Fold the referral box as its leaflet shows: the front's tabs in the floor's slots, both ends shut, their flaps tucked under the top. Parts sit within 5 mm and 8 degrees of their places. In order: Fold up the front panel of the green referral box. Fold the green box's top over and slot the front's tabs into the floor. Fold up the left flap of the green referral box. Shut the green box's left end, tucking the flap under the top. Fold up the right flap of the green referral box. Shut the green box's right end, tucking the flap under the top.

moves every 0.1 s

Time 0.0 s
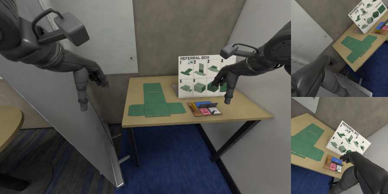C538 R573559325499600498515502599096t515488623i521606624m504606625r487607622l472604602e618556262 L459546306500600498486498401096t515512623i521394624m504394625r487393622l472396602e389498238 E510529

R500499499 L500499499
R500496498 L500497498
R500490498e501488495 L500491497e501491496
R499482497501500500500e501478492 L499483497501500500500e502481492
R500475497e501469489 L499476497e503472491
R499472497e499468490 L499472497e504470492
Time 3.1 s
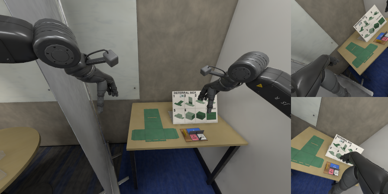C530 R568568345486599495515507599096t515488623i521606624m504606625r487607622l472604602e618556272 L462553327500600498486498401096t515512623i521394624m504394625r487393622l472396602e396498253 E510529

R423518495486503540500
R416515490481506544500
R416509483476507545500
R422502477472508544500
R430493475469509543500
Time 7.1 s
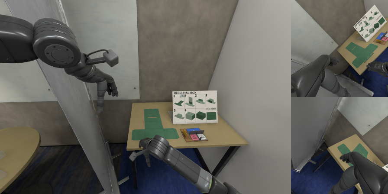C530 R498642327499600495459504591096t515488623i521606624m504606625r487607622l472604602e574620272 L462553327500600498486498401096t515512623i521394624m504394625r487393622l472396602e397498253 E510529

hold
hold
hold
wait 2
B501499501
B504495504
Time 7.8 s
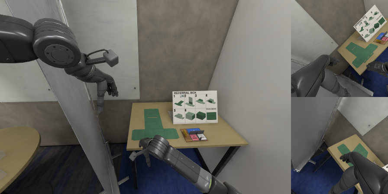C530 R499642327499600495459504591096t515488623i521606624m504606625r487607622l472604602e574620272 L463553327500600498486498401096t515512623i521394624m504394625r487393622l472396602e397498253 E510529

R502499500 B509488508
B515481514
B521474519
B527468524
B532462528
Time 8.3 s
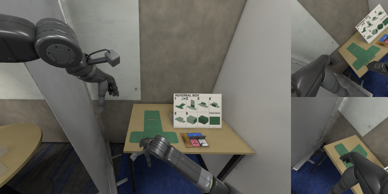C529 R499642327499600495459504591096t515488623i521606624m504606625r487607622l472604602e574620271 L463553327500600498486498401096t515512623i521394624m504394625r487393622l472396602e396497253 E510529

B536458532
B539454535
B542451537
B545447540
B546446541
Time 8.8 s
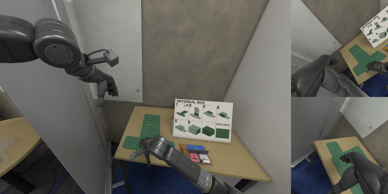C529 R499642327499600495459504591096t515488623i521606624m504606625r487607622l472604602e572620270 L463553327500600498486498401096t515512623i521394624m504394625r487393622l472396602e395498253 E510529

B547445542
B546446541
B546446541
B545448540
B542451537
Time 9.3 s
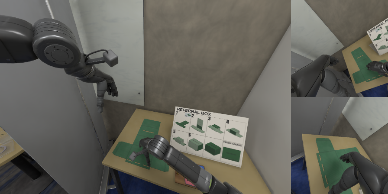C530 R498642327499600495459504591096t515488623i521606624m504606625r487607622l472604602e571620270 L462553327500600498486498401096t515512623i521394624m504394625r487393622l472396602e394498252 E510529

B538454534
L499499499 B534458531
B531463528
B526469523
B521475518
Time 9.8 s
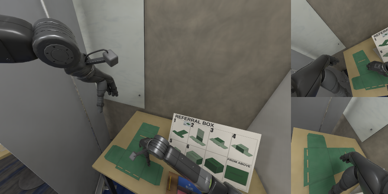C530 R498642327499600495459504591096t515488623i521606624m504606625r487607622l472604602e572620271 L462553326500600498486498401096t515512623i521394624m504394625r487393622l472396602e394498252 E510529

B515482513
B509489509
hold
hold
hold
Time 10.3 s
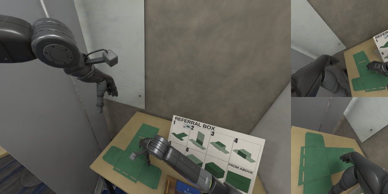C530 R499642327499600495459504591096t515488623i521606624m504606625r487607622l472604602e574620272 L462553326500600498486498401096t515512623i521394624m504394625r487393622l472396602e397498252 E510529

hold
hold
hold
hold
hold
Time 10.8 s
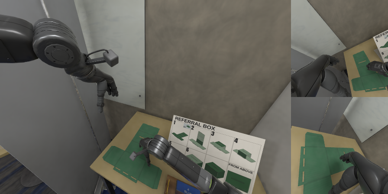C530 R499642327499600495459504591096t515488623i521606624m504606625r487607622l472604602e574620272 L462553327500600498486498401096t515512623i521394624m504394625r487393622l472396602e397498252 E510529

R500499499
hold
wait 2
L501499500
L497499501
L491499503501500500500
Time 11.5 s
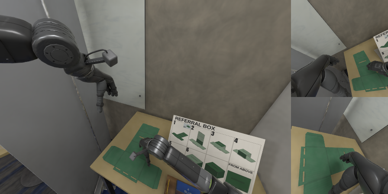C530 R499642327499600495459504591096t515488623i521606624m504606625r487607622l472604602e574620272 L461553327500600498486498401096t515512623i521394624m504394625r487393622l472396602e396498253 E510529

L484499506503499500500e485513501
L478500509504499500500e479519502
L471502511504499500500e474525502
L465504513504499500500e471531501
L460507514505498501500e469537501
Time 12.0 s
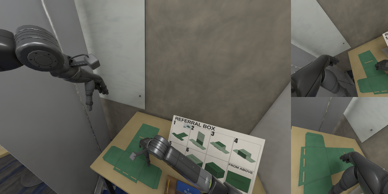C530 R499642327499600495459504591096t515488623i521606624m504606625r487607622l472604602e574620272 L448554332501600504487504401096t515512623i521394624m504394625r487393622l472396602e386508253 E510529

L457511515505497501500e468543501
L455515515505496501500e469548501
L454521515504496501500e470554501
L454525514504495501500e473559500
L456530513504495501500e477563500
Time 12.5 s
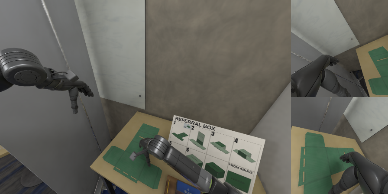C530 R499642327499600495459504591096t515488623i521606624m504606625r487607622l472604602e575620272 L426563339499599511494511401096t515512623i521394624m504394625r487393622l472396602e372531253 E510529

L460534511503494501500e482564500
L464537509502494501500
L469539508501494501500
L475538506501495501500
L480537505500495501500
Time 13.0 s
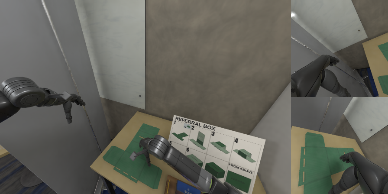C530 R499642327499600495459504591096t515488623i521606624m504606625r487607622l472604602e575620272 L410581343498599514503514401096t515512623i521394624m504394625r487393622l472396602e367561253 E510529

L485536503500495501500e504552499
L489533502499495501500e507547501
L493528501e508541500
L495522500499497500500e507529499
L497516499e506522499
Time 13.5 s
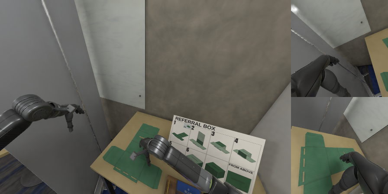C530 R499642327499600495459504591096t515488623i521606624m504606625r487607622l472604602e575620272 L404596344497599512509512401096t515512623i521394624m504394625r487393622l472396602e369582253 E510529

L499509499e505515500
L501504500e503508501
Le501502500
hold
hold
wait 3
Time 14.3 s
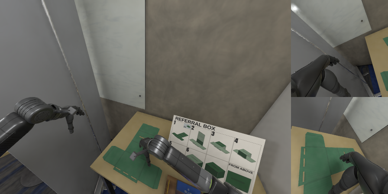C530 R499642327499600495459504591096t515488623i521606624m504606625r487607622l472604602e575620272 L404598344497599512510512401096t515512623i521394624m504394625r487393622l472396602e370586253 E510529

L502498499
L502497499
hold
hold
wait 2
L501501500
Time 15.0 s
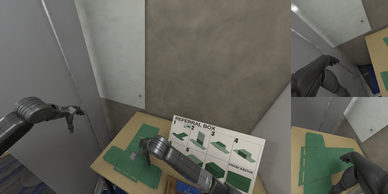C530 R499642327499600495459504591096t515488623i521606624m504606625r487607622l472604602e575620272 L404597344497599512510512401096t515512623i521394624m504394625r487393622l472396602e370585253 E510529

L501506500499499500500e503508501
L500512499499498500500e506516501
L500518499499497500500e509525499
L501525499499497500500e513532499
L503530499498497500500e518537500
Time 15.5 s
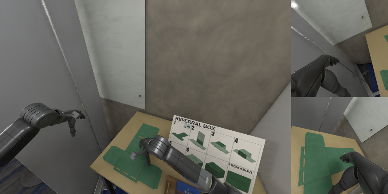C530 R499642327499600495459504591096t515488623i521606624m504606625r487607622l472604602e575620272 L404606344497599510513511401096t515512623i521394624m504394625r487393622l472396602e373593253 E510529

L506535498497497500500e523542500
L510538497496496500500e528545500
L514542495496496500500e534547499
L519542494496496500500e539548499
L524542492495496499500e544547498
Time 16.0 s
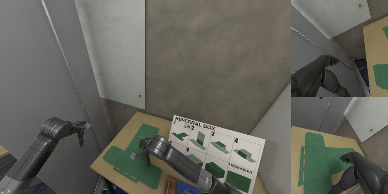C530 R499642327499600495459504591096t515488623i521606624m504606625r487607622l472604602e575620272 L410625342497600504519504402096t515512623i521394624m504394625r487393622l472396602e387615253 E510529

L529541491494496499500e549544499
L534538490494496499500e553540498
L538534489494496498500e556536498
L540529488494497498500e557531498
L541524488494498498500e556525498
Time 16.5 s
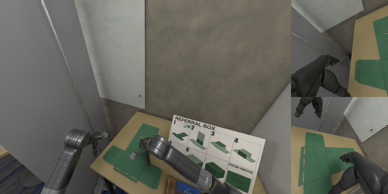C530 R499642327499600495459504591096t515488623i521606624m504606625r487607622l472604602e575620272 L426642336501600494525494403096t515512623i521394624m504394625r487393622l472396602e412634252 E510529

L540519488494498498500e553519498
L538515488494498498500e549514498
L534511489495499498500e543510498
L530508490495499499500e537507498
L525505492496499499500e531504499
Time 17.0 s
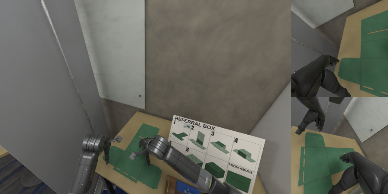C530 R498642327499600495459504591096t515488623i521606624m504606625r487607622l472604602e574620272 L442649331504599485528484405096t515512623i521394624m504394625r487393622l472396602e435641251 E510529

L518502494e522502499
L511501496499500499500e513501499
Le506501500
hold
hold
hold
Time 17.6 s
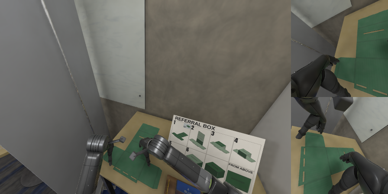C530 R499642327499600495459504591096t515488623i521606624m504606625r487607622l472604602e574620272 L446649330505598484528483405096t515512623i521394624m504394625r487393622l472396602e441641251 E510529

hold
B499504493
B497512480
B494521464
B492530451
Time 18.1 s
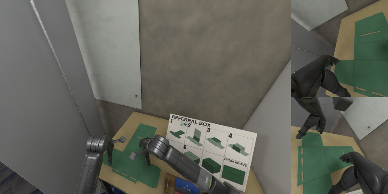C530 R498642327498600495459504591096t515488623i521606624m504606625r487607622l472604602e573620274 L446649330505599484528483405096t515512623i521394624m504394625r487393622l472396602e441641250 E510529

B490537440
B489542431
B489544427
B490545425
B490544428
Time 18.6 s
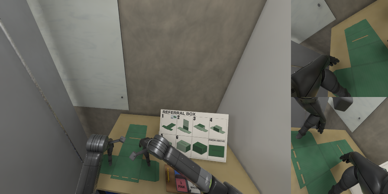C530 R499642327499600495459504591096t515488623i521606624m504606625r487607622l472604602e575620275 L446649330505599484528483405096t515512623i521394624m504394625r487393622l472396602e443641250 E510529

B491540435
B491535443
B493527454
B495518468
B497509484
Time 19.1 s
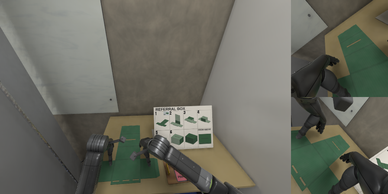C530 R499642327499600495459504591096t515488623i521606624m504606625r487607622l472604602e576620273 L447649330505599484527483405096t515512623i521394624m504394625r487393622l472396602e443641251 E510529

hold
hold
hold
hold
hold
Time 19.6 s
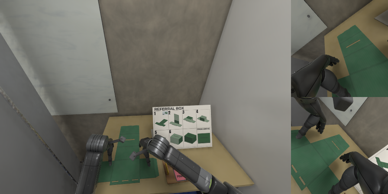C530 R498642327499600495459504591096t515488623i521606624m504606625r487607622l472604602e574620272 L446649330505599484528483405096t515512623i521394624m504394625r487393622l472396602e441641251 E510529

E502512
E506538
E511568
E514589
E514590
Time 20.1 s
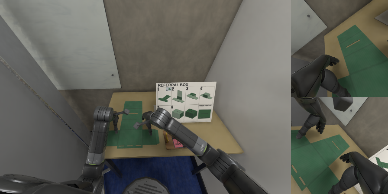C545 R503635329499600495463504593096t515488623i521606624m504606625r487607622l472604602e576613271 L451642334505599483523483404096t515512623i521394624m504394625r487393622l472396602e442634255 E512544

E511568
hold
hold
hold
hold
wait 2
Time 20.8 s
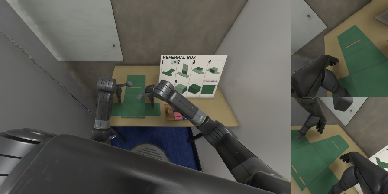C556 R506630331498600495466504594096t515488623i521606624m504606625r487607622l472604602e578609271 L454638338504599483521483404096t515512623i521394624m504394625r487393622l472396602e443630260 E514555

hold
Lm500502500
Li498500500m500519499r500511501l500502501
Li496500500m500544485r500542494l502524507
Li495500500m502555462r502564467l506554496
Lm502542456r503552448l507562468
Li498500500m502518468r502525456l504538454
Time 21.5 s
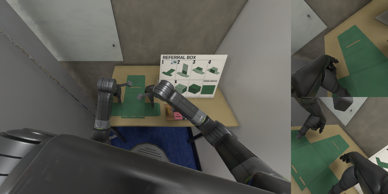C556 R506630331498600495466504594096t515488623i521606624m504606625r487607622l472604602e578609271 L454638338504599483521483404074t515512623i516395624m505452591r489457592l477449598e443630260 E514555

Lr501504479l502512463
Lm500501494r500500495l500500484
Rm500499500 L501499500i500501500m500501496r500499495l501500494
R501502500t500504501i500495501m500495500r500495500l500497502 L503501510t500494501i500506501e494498509
R500506500t500505501l500496502 L506504526t500489501i500511501m500500498e485494523
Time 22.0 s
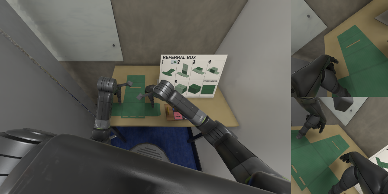C556 R506630332498600495466504594096t515489623i521604625m504605625r487606622l472604602e578609271 L455638339504599483521483404069t515511623i516397624m506457575r490460567l479461560e443630261 E514555

R499510500t500510501i500491501m500490500r500490500l500492504 L508508541t500488501i500515498e477489535
R498511501t500513500i500488500m500488500r500488500l501492504 L509511547t500489499i499514492e482486538
R498510501t500512500i500488500m500488500r500488500l500495503 L510512551t500489494i500513485e496485538
R498510500t500512500i500489500m500488500r500488500l500494503 L512510555t500487485i501510485
R499510499t500507500i500497500m500497500r500493500l500492502 L512507557t500489484i500503492e507480543
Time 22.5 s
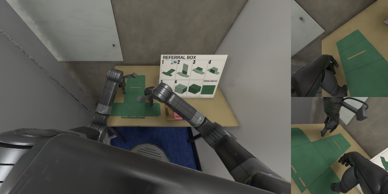C556 R505636332499600495466504594067t515506624i521588625m504588625r488589622l472593608e577610270 L458643361504598482521482404037t516490619i516421611m506456574r490460567l479461559e438623278 E514555

R500510499t501521499i500490500m500494500r500495500l500492501 L510506557t499496491i500502496e503476544
R499509500t500502500i500497500m500497500l500497501 L506505553t500499498i500500499
R499510500t500513499i500493500m500494500l500498500 L505503549t500496500i501505499m500500499r500500498l500500499
R498510500t499492500i500502500m500499500 L505500543t501498498i500501500m501500500r500500499l500499500
R499509499 L505497539501500500500t500496500i500505499m500500499r500500499l500500499
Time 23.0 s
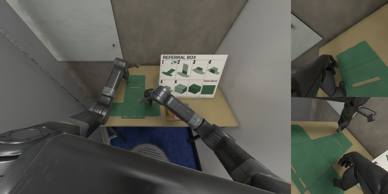C556 R504641332499600495466504594047t515519624i521580626m504582625r488584622l472585609e576612268 L461646386504598482521482404028t515483609i516424608m506456574r490460565l479461559e441611297 E514555

R500508499 L504496533501499500500t501500498i500498500m500500501r500500501l500500501
R500509499 L503496529
R500510500 L503505520
R499511500 L503516510t500501499
R500509500 L503519501
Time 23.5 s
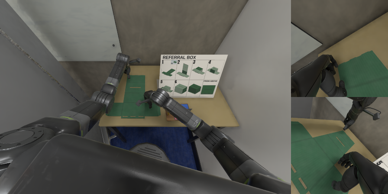C556 R504646332499600495466504594057t515511624i521583626m504583625r488584622l472585609e576613266 L462648399504598482521482404029t516483607i516422607m506456575r490460566l479461560e446602306 E514555

L502510499
hold
hold
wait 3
R500498498
hold
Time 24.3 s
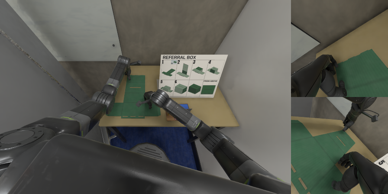C556 R504647332498600495466504594057t515511624i521583626m504583625r488584622l472585609e576613266 L462651399504598483521482404029t516483607i516422607m506456575r490460566l479461560e446603306 E514555

hold
hold
R501506498
R501511497501500501500
R502513496
